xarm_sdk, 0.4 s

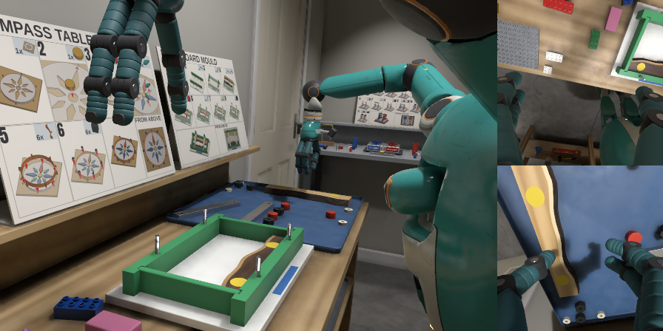R 357 -565 981, -1 1 -100, 35 94 0, 58, tips 0 -38 146, 12 37 147, -12 37 147. L 470 337 1199, 0 0 -100, 0 -100 0, 126, tips 0 75 145, 12 -74 147, -12 -74 147. Base. Camera 298 702 1218, 19 -96 -19, -98 -20 5
right.set_servo_cartesian([357.2, -564.6, 980.9, 179.8, -0.7, 159.7])
right.set_gripper_position(391)
right.move_thumb(0.0, -37.9, 145.6)
right.move_index(11.5, 37.1, 146.8)
right.move_middle(-11.5, 37.4, 146.7)
left.set_servo_cartesian([470.0, 336.8, 1199.1, 179.9, -0.1, 0.2])
left.set_gripper_position(850)
left.move_thumb(0.0, 75.1, 145.4)
left.move_index(11.5, -74.1, 146.5)
left.move_middle(-11.5, -74.1, 146.5)
base.move(0.0, 0.0, 0.0)

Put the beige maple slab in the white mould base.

right.set_servo_cartesian([351.2, -624.4, 941.3, 180.3, -0.3, 167.1])
right.set_gripper_position(374)
right.move_thumb(0.0, -36.5, 145.6)
right.move_index(11.5, 36.3, 146.2)
right.move_middle(-11.5, 36.3, 146.6)
left.set_servo_cartesian([469.9, 336.5, 1199.2, 180.0, 0.0, 0.2])
base.move(-0.1, -0.2, 0.0)
